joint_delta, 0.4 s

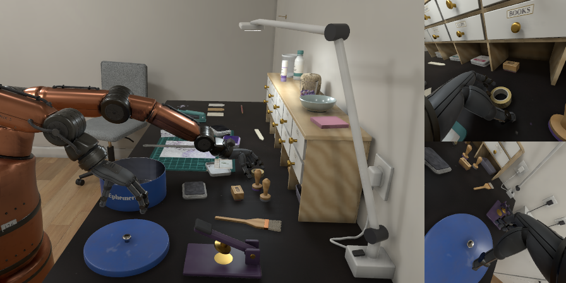R joints -27 72 14 51 -35 36 5, 594 227 871, 0 0 -100, 73 68 0, 81, tips 13 -10 103, 18 89 104, 3 90 105, -11 90 102. L joints 40 70 -33 40 6 1 68, 538 760 765, 67 15 -72, 13 -99 -8, 48, tips 13 2 105, 13 -80 105, 5 -37 62, -9 -34 55. Torso joints 17. Camera 1243 -95 1291, -69 63 -35, 67 74 1

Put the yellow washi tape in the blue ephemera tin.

L499501497500501499501492t500495500i500507500m500500501r500501500
